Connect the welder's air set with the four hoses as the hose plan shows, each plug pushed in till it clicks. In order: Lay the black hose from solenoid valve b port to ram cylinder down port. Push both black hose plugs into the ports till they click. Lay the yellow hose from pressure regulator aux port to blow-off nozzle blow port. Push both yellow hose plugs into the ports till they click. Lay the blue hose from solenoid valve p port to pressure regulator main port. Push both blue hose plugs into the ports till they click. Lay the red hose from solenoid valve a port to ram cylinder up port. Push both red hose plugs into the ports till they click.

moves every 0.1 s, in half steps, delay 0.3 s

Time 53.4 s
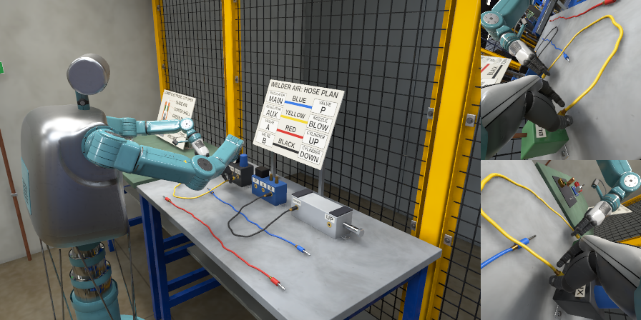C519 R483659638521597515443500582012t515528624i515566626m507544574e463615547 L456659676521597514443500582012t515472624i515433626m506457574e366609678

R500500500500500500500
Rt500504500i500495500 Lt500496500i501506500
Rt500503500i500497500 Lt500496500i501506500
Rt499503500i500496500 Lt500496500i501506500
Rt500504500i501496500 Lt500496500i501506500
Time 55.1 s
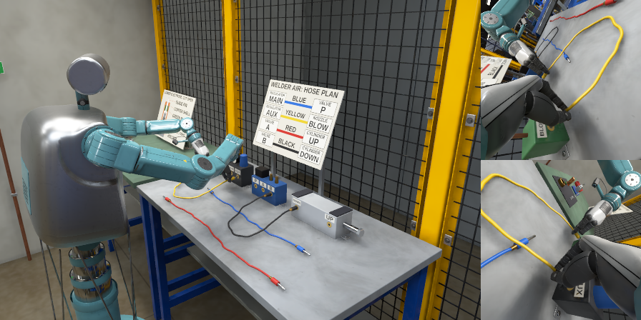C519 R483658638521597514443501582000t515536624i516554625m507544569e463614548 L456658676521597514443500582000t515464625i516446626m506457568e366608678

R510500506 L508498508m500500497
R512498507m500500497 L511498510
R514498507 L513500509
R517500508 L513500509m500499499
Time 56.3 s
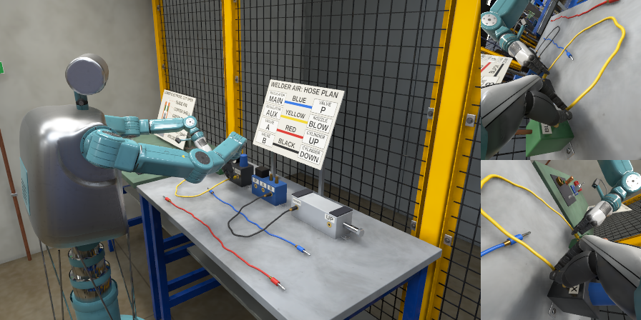C519 R486657640520597514442500582000t518535624i517554625m507544563e461610553 L460657678521597514444500583000t518464625i516446626m506456563e372607675

R516500506 L511498512502498500500
R516502506 L514498513
R518502508 L514500515
R519502510 L517500516
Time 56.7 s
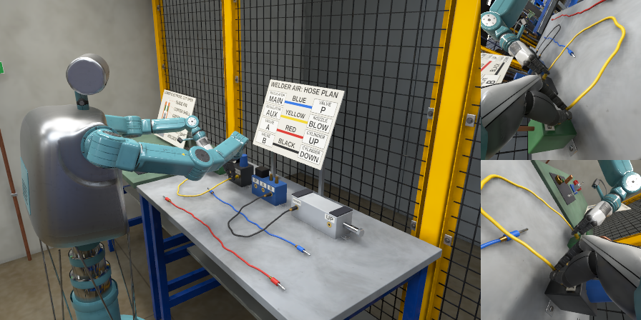C519 R488657641520597514443500582000t518536624i517554625m507544563e460609556 L461657679521597514444500583000t518464625i516446626m506456563e374606674

hold
hold
R511502503 L507502511
R503504497 L501502504
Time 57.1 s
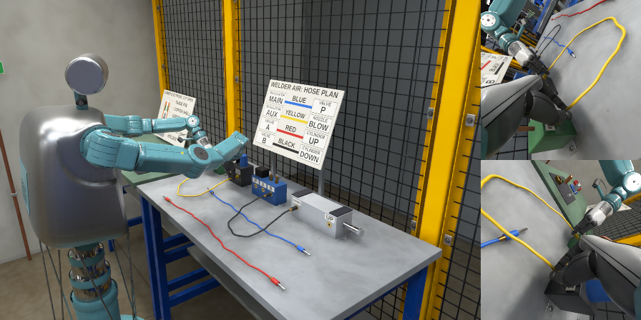C519 R488657642520597514442500582000t518536624i517554625m507544563e460608557 L461657679520597514444500583000t518464625i516446626m506456563e375606673

R497504497 L498502499e481498513
R495504495 L495502497
L497502497
R498502499m500501500 Lm500499500
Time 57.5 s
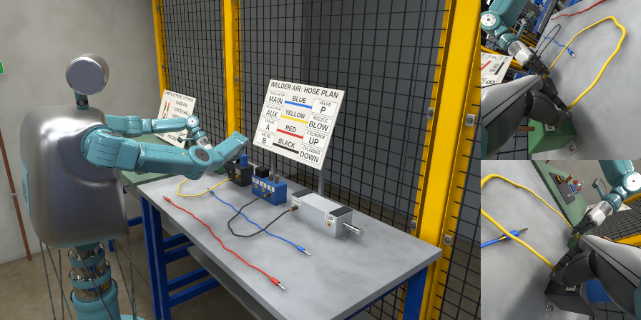C519 R487657641521597514443500582000t517536624i516554625m507544563e461610554 L461657679521597514443500582000t517464625i516446626m506456563e372606675

Rt500508497i501493497m500500502 Lt500490496i502509496m500500502
Rt500500499i500502499m500499507 Lt499500499i500499499m500500504
Rt500494500i499509500m500499506 Lt499506499i499491499m500501509
Rt500493500i499509500m499500508 Lt499507500i499490500m500501508
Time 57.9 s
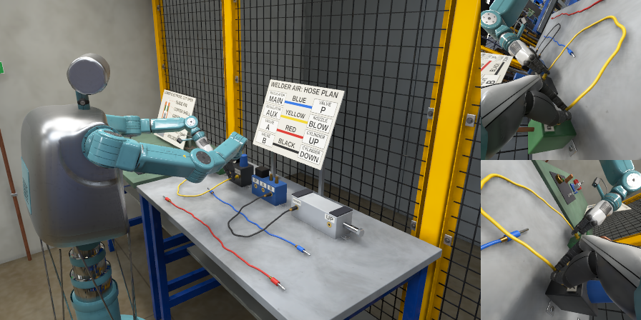C519 R487657641521597514443500582000t516536624i516555625m507544563e461610553 L461657679521597515443500582000t516464625i516446626m506455563e372606675

Rt500494501i499508501 Lt500507500i499491500
R500500500t500497500i500503500m500499503 Lt500503500i499496500m500500503
Ri500501500m500500502 Li500499500
R500498500t500498500i500502500 L498498500t500502500i500498500
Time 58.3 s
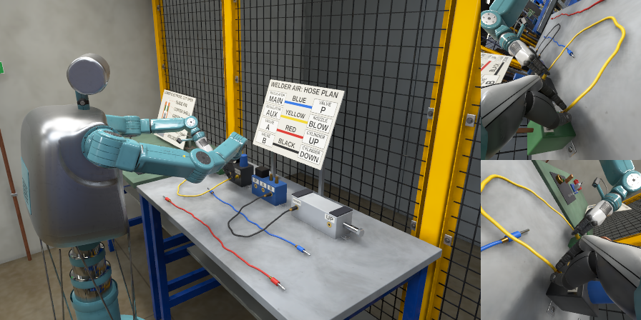C519 R487658641521597514443500582008t515530624i515563625m506543572e461611553 L461658678521597515443500582007t515469624i515438625m506456572e371606675

R500490498t500496500i500505500 L498490500t500504500i500495500
R497478497501500498500t500496500 L496480499t500504500
R492466494506500490500 L490466494506500492500
R485460489510500483500 L485458489512500483500
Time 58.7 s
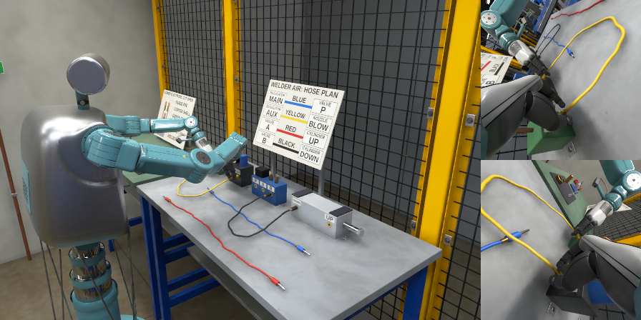C519 R487657641521597514443500582013t515527624i516566625m506544574e461611553 L460657678521597515443500582013t515473624i515434625m506456574e371606676

R478456485517500477500 L478456487516500475500
R475458484520500472500e521514435 L477458483517500471500
R478464485518500475500 L480464485516500475500
R483472490514500482500 L484474487514502480500
